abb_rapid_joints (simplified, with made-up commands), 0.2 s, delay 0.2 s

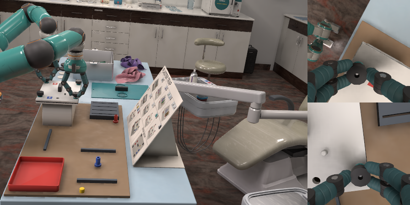R joints 136 35 -85 85 -66 88 -98, 471 50 155, 2 0 -100, 100 -9 1, 16, tips 0 -17 145, 12 16 146, -12 17 147. L joints 140 92 -91 135 -60 87 96, 333 222 155, -2 -1 -100, 90 44 -2, 16, tips 0 17 145, 12 -16 145, -12 -16 145. Torso joints 405. Base. Camera 571 -1431 720, 14 92 -37, 99 -11 10
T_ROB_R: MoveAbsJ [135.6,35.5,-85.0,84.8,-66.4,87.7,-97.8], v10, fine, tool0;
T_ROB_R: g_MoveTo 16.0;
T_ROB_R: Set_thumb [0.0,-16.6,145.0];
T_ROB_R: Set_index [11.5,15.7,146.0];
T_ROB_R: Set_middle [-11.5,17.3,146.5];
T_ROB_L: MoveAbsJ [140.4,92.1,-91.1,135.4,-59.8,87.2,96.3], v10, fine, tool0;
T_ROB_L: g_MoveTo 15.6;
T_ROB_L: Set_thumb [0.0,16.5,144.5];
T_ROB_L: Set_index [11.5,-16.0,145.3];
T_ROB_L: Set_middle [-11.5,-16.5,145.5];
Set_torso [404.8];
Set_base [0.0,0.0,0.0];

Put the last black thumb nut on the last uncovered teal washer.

T_ROB_R: MoveAbsJ [139.2,35.2,-91.0,83.6,-61.4,84.2,-48.1], v150, fine, tool0;
T_ROB_R: g_MoveTo 1.3;
T_ROB_R: Set_thumb [0.0,10.7,130.3];
T_ROB_R: Set_index [11.5,-5.7,136.7];
T_ROB_R: Set_middle [-11.5,-7.0,135.8];
T_ROB_L: MoveAbsJ [137.2,91.3,-86.9,136.3,-60.5,88.4,45.5], v100, fine, tool0;
T_ROB_L: g_MoveTo 1.1;
T_ROB_L: Set_thumb [0.0,-9.6,131.5];
T_ROB_L: Set_index [11.5,4.2,136.6];
T_ROB_L: Set_middle [-11.5,5.3,135.8];
Set_base [-0.1,0.0,0.0];
